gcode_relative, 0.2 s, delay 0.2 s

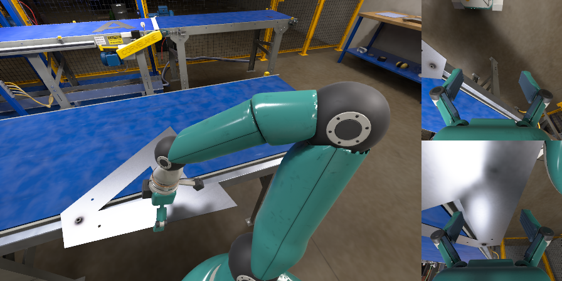R 339 -195 10, 24 24 -94, -71 70 0, 96. L 430 149 157, 0 0 -100, 0 100 0, 96. Head -62 45. Camera 98 -72 510, 33 -62 -71, -88 -47 0

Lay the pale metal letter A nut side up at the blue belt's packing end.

T1 G91 G1 X-0.5 Y5.3 Z1.0 A-4.1 B-1.1 C-3.2 S96.0
